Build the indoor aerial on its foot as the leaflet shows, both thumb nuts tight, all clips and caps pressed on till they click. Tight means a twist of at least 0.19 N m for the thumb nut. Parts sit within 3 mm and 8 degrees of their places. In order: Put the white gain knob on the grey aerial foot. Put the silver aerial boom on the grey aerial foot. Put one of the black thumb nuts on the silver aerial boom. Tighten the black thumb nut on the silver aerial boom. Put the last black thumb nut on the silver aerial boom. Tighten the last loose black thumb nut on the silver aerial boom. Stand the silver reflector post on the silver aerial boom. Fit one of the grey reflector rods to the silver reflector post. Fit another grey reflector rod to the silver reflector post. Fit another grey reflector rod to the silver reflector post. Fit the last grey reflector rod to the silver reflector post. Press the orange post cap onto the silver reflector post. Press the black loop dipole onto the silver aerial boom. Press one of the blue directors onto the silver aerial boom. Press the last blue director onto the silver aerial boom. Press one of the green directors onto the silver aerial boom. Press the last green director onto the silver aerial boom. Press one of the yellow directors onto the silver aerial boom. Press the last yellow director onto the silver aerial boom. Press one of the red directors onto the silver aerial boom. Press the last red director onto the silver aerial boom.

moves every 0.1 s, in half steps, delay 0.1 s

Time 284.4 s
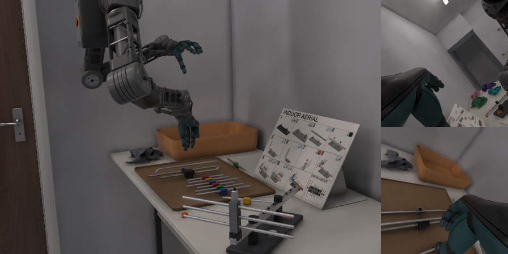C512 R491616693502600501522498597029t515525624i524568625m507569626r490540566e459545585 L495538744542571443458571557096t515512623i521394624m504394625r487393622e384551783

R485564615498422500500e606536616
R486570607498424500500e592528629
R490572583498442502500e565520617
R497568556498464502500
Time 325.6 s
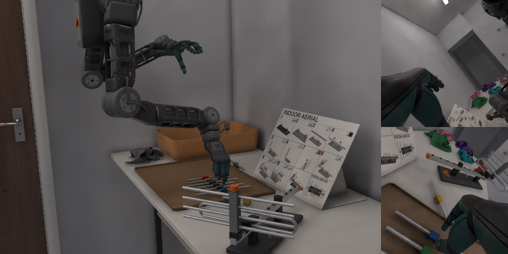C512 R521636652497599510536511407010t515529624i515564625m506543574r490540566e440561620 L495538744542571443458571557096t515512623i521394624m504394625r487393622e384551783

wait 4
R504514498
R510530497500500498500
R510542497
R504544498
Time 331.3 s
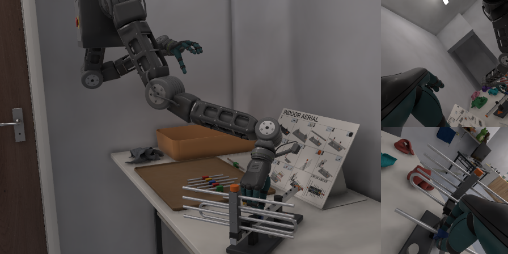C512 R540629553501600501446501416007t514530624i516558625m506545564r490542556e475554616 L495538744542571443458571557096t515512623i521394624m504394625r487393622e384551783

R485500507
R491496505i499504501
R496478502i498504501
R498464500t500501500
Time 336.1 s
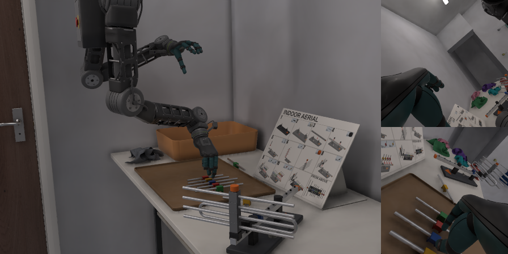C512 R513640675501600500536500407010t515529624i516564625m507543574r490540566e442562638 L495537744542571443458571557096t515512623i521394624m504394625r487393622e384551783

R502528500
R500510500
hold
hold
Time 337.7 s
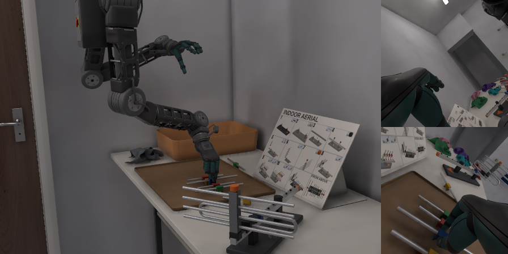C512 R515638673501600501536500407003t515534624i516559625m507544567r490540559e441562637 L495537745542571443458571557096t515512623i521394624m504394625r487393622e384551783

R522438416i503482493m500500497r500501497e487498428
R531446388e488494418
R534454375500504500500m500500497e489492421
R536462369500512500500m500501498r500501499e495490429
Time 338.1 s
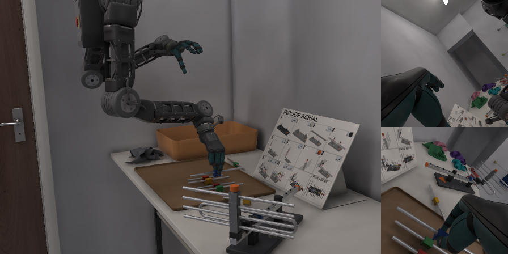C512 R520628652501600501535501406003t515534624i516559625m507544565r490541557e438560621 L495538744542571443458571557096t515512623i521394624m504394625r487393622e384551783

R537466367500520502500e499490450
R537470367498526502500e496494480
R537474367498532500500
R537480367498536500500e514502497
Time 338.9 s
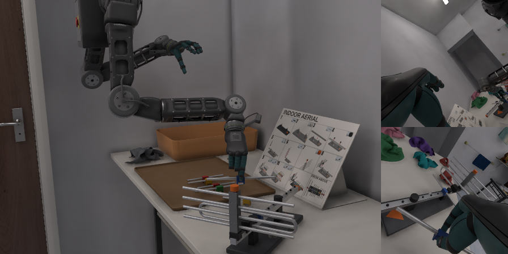C512 R535618595500600500488500401003t515534624i516559625m507545563r490542556e446559615 L495537744542571443458571557096t515512623i521394624m504394625r487393622e384551783

R537498363496548500500e585494510
R537506363496550500500e604486510
R531518380496544500500e609480514
R525530410496534500500e597474513
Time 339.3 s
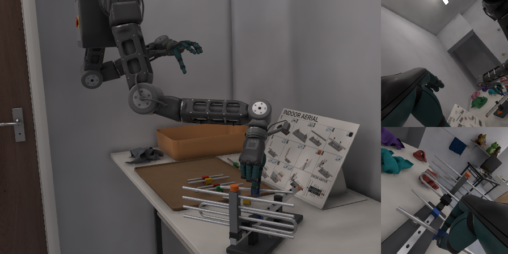C512 R543619567500600499455499411003t515534624i516559625m507545563r490542556e467557617 L495538744542571443458571557096t515512623i521394624m504394625r487393622e384551783

R513532447498520500500e568478508
R506516478498508500500
hold
R500500502498500500500
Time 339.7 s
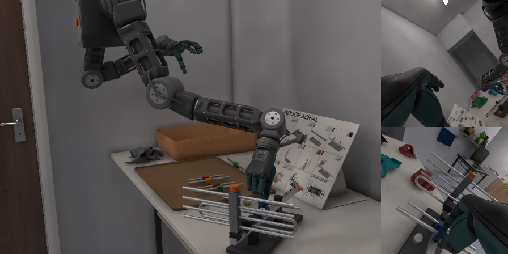C512 R544623560499600499447499415003t515534624i516559625m507545563r490542556e476554618 L495538744542571443458571557096t515512623i521394624m504394625r487393622e384551783

hold
R500506500498502500500
R500518500498506500500
R502522502498506500500
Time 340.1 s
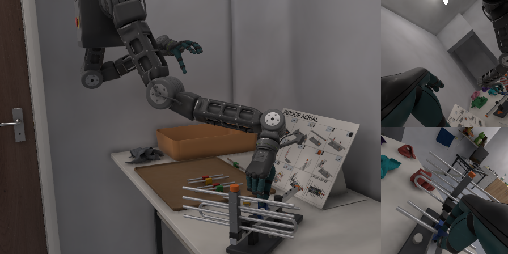C512 R544625560499600498445498416003t515534624i516559625m507545563r490542556e477553618 L495538744542571443458571557096t515512623i521394624m504394625r487393622e384551783

R502516502
R500512502t503520493m500501499r499501499
R500512500
R500512500
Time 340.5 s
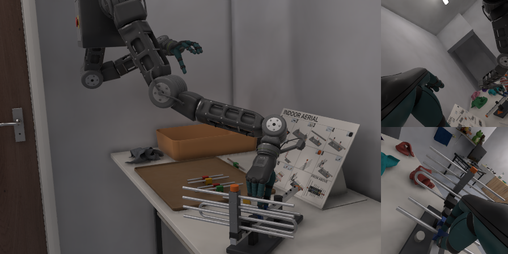C512 R545628561499600497444497417004t515534624i516559625m507546563r489543555e478553618 L495537744542571443458571557096t515512623i521394624m504394625r487393622e384551783

R500512500
R498512500
hold
hold
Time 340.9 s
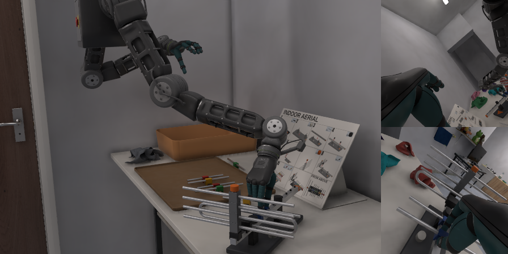C512 R545629561500600497444497417003t514534624i516559625m507546563r489543555e479552617 L495538744542571443458571557096t515512623i521394624m504394625r487393622e384551783

R498504502t502510497i501491497
R498496502t501500500i500499500
R497480508t500498500i500502500
R496466518500496500500t500497500i500503500
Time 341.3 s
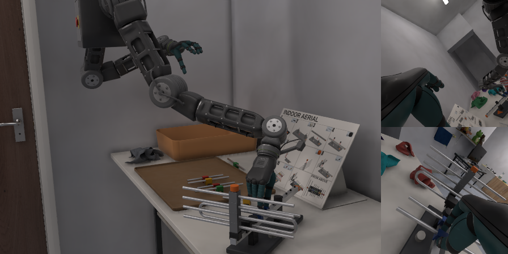C512 R544627561499600497444497417006t515532624i515561626m507546563r489543555e478553618 L495538744542571443458571557096t515512623i521394624m504394625r487393622e384551783

R489470551502480500500t499498500
R478486588502466502500t500498500m500500502r500499503
R467502617502458502500m500498506r500499505e401534549
R466510627502456500500i499501500m500497506r501499505
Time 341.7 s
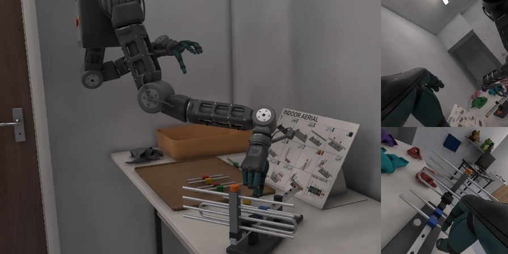C512 R540623577500600498462498407009t514530624i516563625m507545565r489542558e463559627 L495538745542571443458571557096t515512623i521394624m504394625r487393622e384551783

R466514627502456500500m499500505r501499505
R466518627502458500500m499501504r500499505e414508520
R466518627502460500500m499501504r500499504e422502495
R464520625502462500500m500500502r500499503e433500486
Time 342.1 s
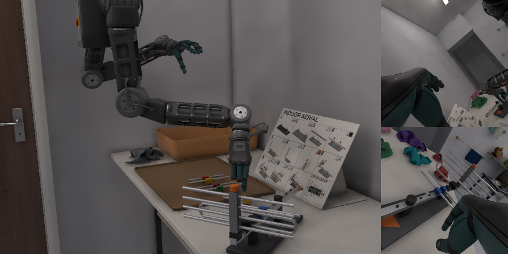C512 R533626604500600498492498400009t515530624i515564625m506544571r490541565e444562631 L495537744542571443458571557096t515512623i521394624m504394625r487393622e384551783

R464522627504464500500m500500502e446498499
R466524627504466500500m500500502e461496492
R466524625502468500500e470496497
R466524623502470500500e477498512
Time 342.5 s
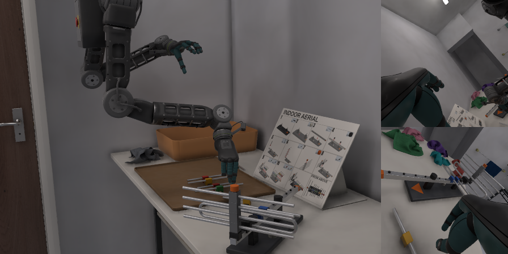C512 R526630630501600499518499402009t515530624i515564625m506544574r490540566e435561630 L495537744542571443458571557096t515512623i521394624m504394625r487393622e384551783

R466524627502472500500e489500511
R466522621502476500500e499500508
R473518598502484500500e507500511
R481514575502492500500e515502507
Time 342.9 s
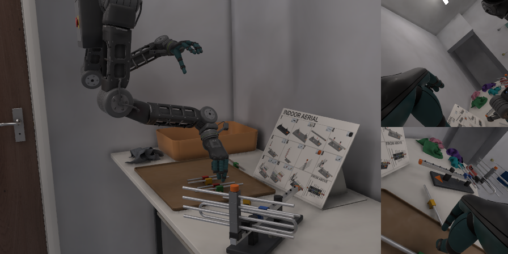C512 R519635655501600500534500406009t515530624i515564625m506544574r490540566e434561633 L495537744542571443458571557096t515512623i521394624m504394625r487393622e384551783

R490508541e516502500
hold
hold
hold
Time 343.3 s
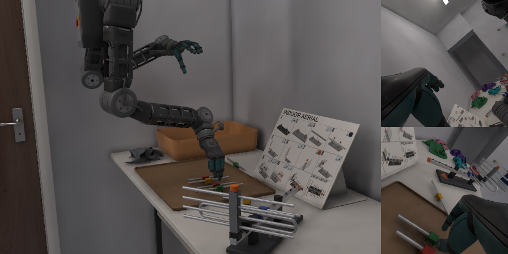C512 R518636660501600500535500406009t515530624i515564625m506544574r490540566e436561633 L495537744542571443458571557096t515512623i521394624m504394625r487393622e384551783

R490496495t500501500i500499500
R477492490t501505499i501494499m500500499r500500499
R467500487t500501500i500499500m500500501r500501500
R465512487r500500501
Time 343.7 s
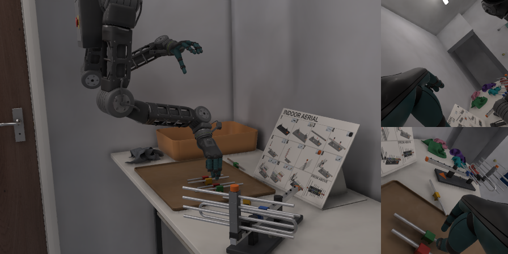C512 R514635659501600501535500406005t515533624i516561625m506544573r490540566e432561631 L495538744542571443458571557096t515512623i521394624m504394625r487393622e384551783

R477510492r500500501
hold
hold
hold
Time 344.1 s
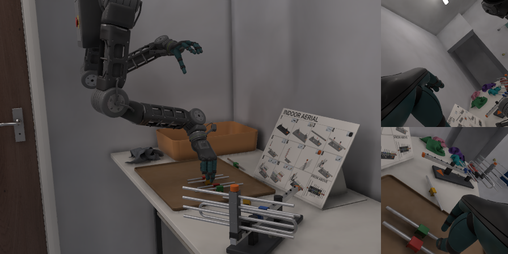C512 R511637658501600501535500406007t515531624i515563625m506544575r490540567e430560630 L495537744542571443458571557096t515512623i521394624m504394625r487393622e384551783

R507516495500498500500
R513530491
R513540493
R506542499
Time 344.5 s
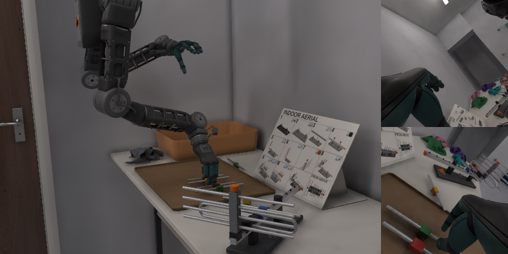C512 R513642656501600500536500407007t515531624i515563625m506544575r490540567e432561631 L495538744542571443458571557096t515512623i521394624m504394625r487393622e384551783

R500530500
hold
hold
hold
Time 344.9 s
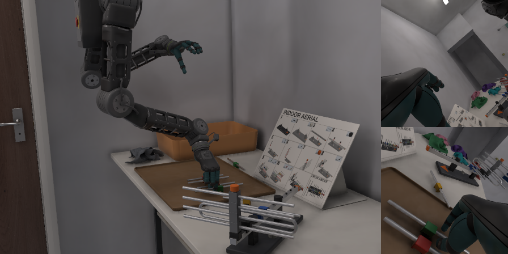C512 R513646656501600501536500407007t515531624i515563625m506544575r490540567e434561632 L495538744542571443458571557096t515512623i521394624m504394625r487393622e384551783

Rt500505500i500495500
hold
Rt500505500i500494500
Rt500504500i501495500
Rt500504500i501494500
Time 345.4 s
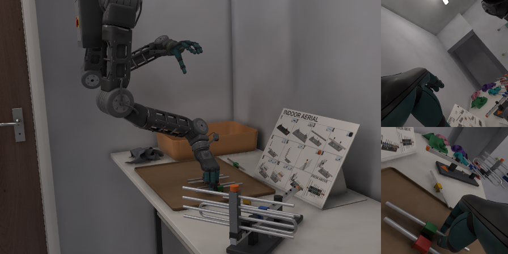C512 R513646656501600501536500407000t515536625i516557626m506544575r490540567e434561632 L495538744542571443458571557096t515512623i521394624m504394625r487393622e384551783

Rt500501499i500497499
Rt501506498i501494497m500500498r500500498
Rt502510496i502490496m500500497r500500497
R500500498t502512496i502489496m500500497r500500497
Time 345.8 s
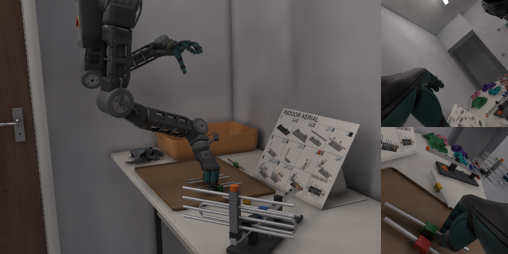C512 R513646656501600501536500407000t515537624i516555625m506544573r490540565e434561632 L495538744542571443458571557096t515512623i521394624m504394625r487393622e384551783

R505500490m500500497r500500497
R508500481m500500497r500500497
R507500485m500500497r500500497
Rm500500497r500500497
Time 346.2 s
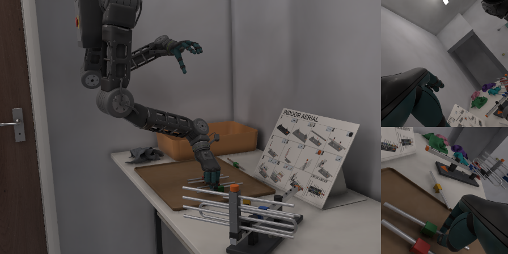C512 R514646654501600501536500407000t515538624i516555625m506544569r490540561e434561630 L495538744542571443458571557096t515512623i521394624m504394625r487393622e384551783

R500500500
Rm500500497r500501497
Rt501508497i501492497m500500498
Rt500503499i500497499m500500501r500500501
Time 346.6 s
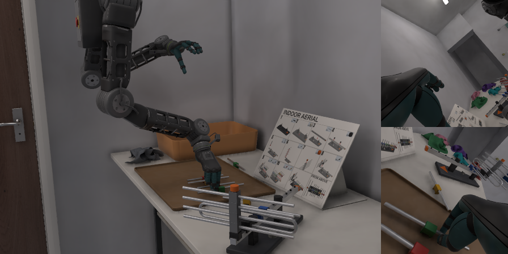C512 R514646654501600501536500407000t515538624i516555625m506544566r490541557e434561630 L495538744542571443458571557096t515512623i521394624m504394625r487393622e384551783

Rt500499500i500501500r500499502
Rt500497500i500503500
Rt500495500i500505500
Rt500494500i499507500m500500502r500500503
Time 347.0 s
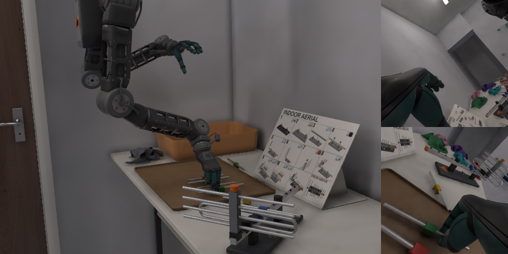C512 R514646654501600501536500407001t515535624i516557625m506544568r490540559e434561630 L495538744542571443458571557096t515512623i521394624m504394625r487393622e384551783

Rt500497500i499505500m500499504r500500505
Rr500500505
R500496500m500499503
R500476500m500500502r500500502
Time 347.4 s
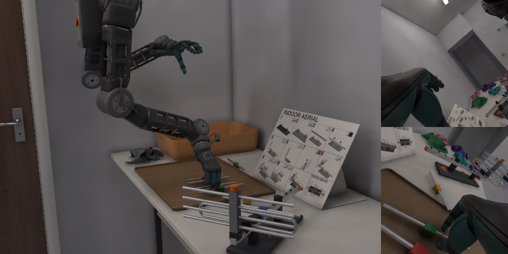C512 R514646654501600501536500407007t515531624i515563625m506543572r490540564e434561630 L495538744542571443458571557096t515512623i521394624m504394625r487393622e384551783

R504458502m500500502
R521454514e508502501
R534464525e527504513
R528478523
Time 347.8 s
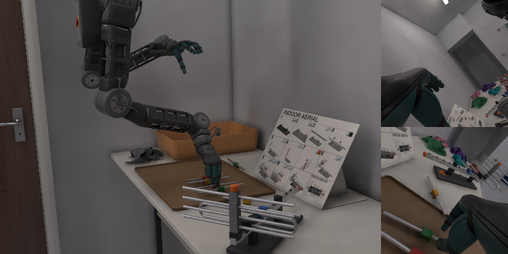C512 R517638655501600501536500407007t515531624i515563625m506543574r490540566e435561631 L495538744542571443458571557096t515512623i521394624m504394625r487393622e384551783

hold
hold
R500500498
hold
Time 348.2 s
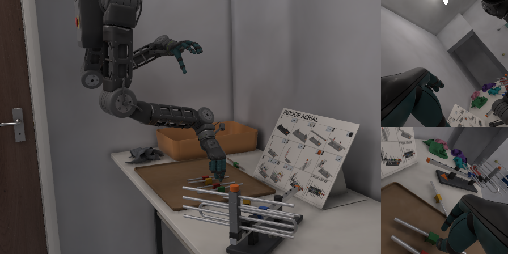C512 R519636657501600501536500407007t515531624i515563625m506543574r490540566e436561631 L495538744542571443458571557096t515512623i521394624m504394625r487393622e384551783

hold
R506514497500488500500t500497500i499503500
R513528495500478500500
R511540495500484500500i500502500
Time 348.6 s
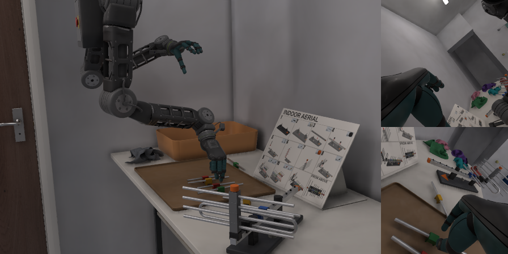C512 R520638657501600500541500409009t515530624i515565625m506543574r490540566e437561630 L495538744542571443458571557096t515512623i521394624m504394625r487393622e384551783

R506544499500494500500
R502530502
hold
hold
